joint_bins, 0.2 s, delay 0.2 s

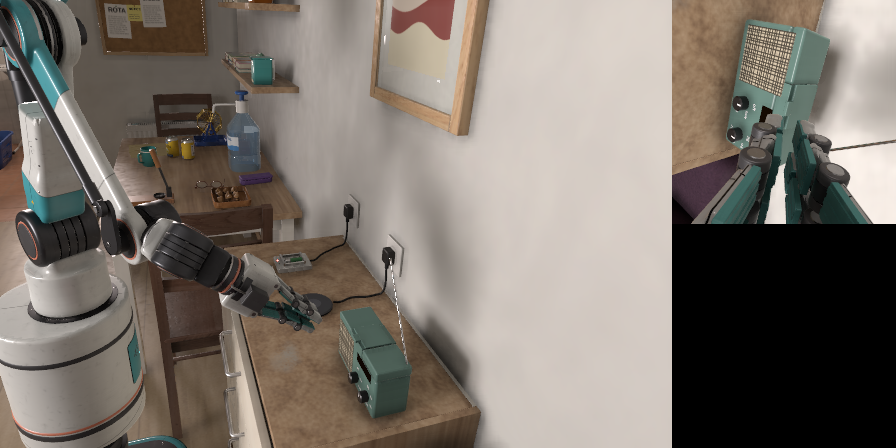R joints 57 14 138 47 65 -158, 481 -381 188, 78 1 -62, 62 0 78, 10. Torso joints 82. Camera 289 -1057 692, 31 86 -42, 95 -32 4

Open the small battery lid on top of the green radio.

128 128 128 128 128 128 21 114
